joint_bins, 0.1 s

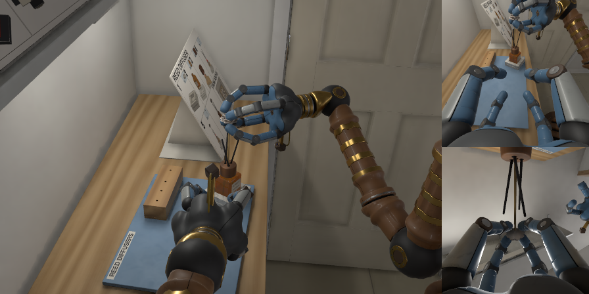R joints 89 -8 -41 127 84 -91 -105, 565 -317 250, 76 64 0, -46 55 70, 26, tips 0 -22 178, 22 0 178, 0 23 178, -24 0 178. L joints 59 74 -118 132 -129 16 -36, 503 -59 186, 21 -89 -41, -62 -44 65, 60, tips 0 40 179, 40 0 179, 0 -40 179, -40 0 179. Torso joints 400. Camera 269 619 787, 27 -80 -53, -94 -33 2

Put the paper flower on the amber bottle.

128 128 128 128 128 128 128 48 128 127 128 129 128 128 128 130 128 126 128 128 128 128 128 128 128 128 128 79 128 128 128 128 128 128 128 128 128 128 128 128 128
